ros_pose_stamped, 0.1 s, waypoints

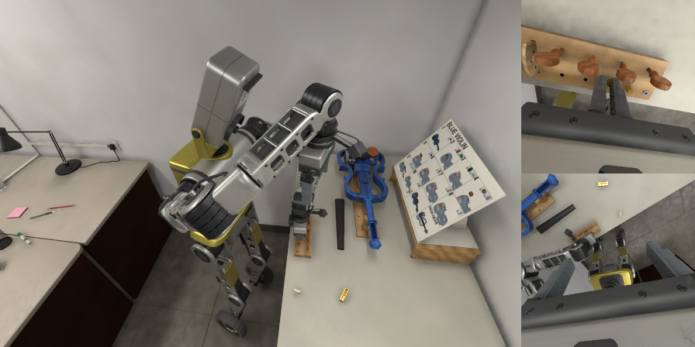R 397 -73 495, 0 0 -100, 0 -100 0, 110. L 310 69 34, 1 -1 -100, 30 -95 1, 7. Base. Camera 524 -513 931, -40 63 -66, 88 47 -9
right_pose: {position: {x: 0.3973, y: -0.0726, z: 0.4947}, orientation: {x: -1.000, y: 0.000, z: 0.000, w: 0.000}}
right_gripper: {position: 0.1100}
left_pose: {position: {x: 0.3097, y: 0.0686, z: 0.0336}, orientation: {x: 0.988, y: 0.153, z: 0.003, w: 0.004}}
left_gripper: {position: 0.0073}
base: {forward: 0.0000, left: 0.0000, turn_left: 0.000}

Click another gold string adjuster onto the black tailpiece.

left_pose: {position: {x: 0.3095, y: 0.0689, z: 0.0508}, orientation: {x: 0.988, y: 0.153, z: 0.002, w: 0.003}}
left_gripper: {position: 0.0004}
